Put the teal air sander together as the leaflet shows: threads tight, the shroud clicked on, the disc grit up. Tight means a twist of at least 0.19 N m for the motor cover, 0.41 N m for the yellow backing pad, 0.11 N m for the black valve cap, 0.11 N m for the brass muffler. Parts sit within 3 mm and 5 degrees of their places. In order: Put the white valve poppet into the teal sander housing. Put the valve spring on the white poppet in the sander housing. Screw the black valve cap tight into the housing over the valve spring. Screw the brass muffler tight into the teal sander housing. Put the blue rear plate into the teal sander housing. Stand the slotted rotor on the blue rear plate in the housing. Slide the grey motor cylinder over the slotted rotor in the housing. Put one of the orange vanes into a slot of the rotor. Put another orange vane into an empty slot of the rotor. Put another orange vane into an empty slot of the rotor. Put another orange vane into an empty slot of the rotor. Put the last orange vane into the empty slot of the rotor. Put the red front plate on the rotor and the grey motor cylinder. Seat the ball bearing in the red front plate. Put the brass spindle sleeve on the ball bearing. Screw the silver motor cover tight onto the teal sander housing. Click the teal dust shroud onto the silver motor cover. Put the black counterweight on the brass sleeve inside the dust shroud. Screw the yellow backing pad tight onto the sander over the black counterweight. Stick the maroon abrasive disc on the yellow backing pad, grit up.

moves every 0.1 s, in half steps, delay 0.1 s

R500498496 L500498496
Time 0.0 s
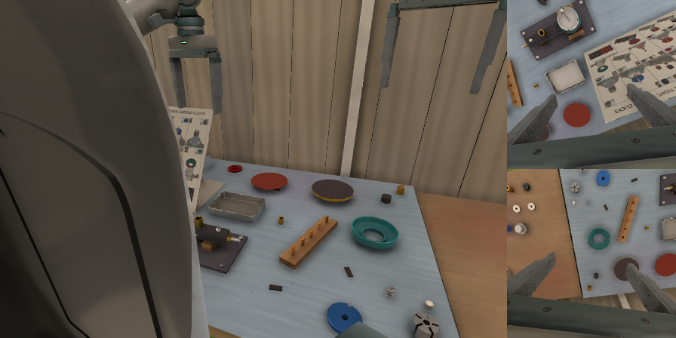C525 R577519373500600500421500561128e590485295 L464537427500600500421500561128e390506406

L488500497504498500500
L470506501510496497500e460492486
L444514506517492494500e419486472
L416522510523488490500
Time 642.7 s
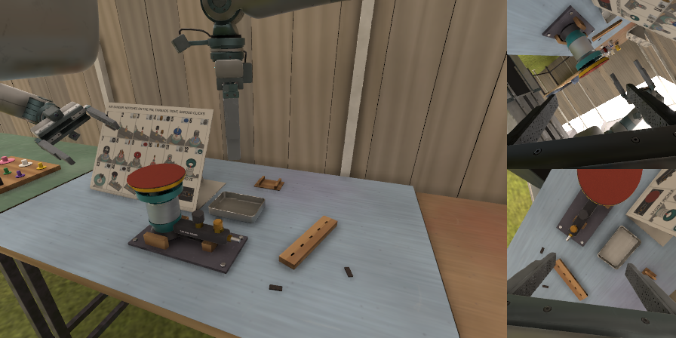C525 R488549387500600500488500599128e569465368 L400551408582519447556459572126e288490403

done
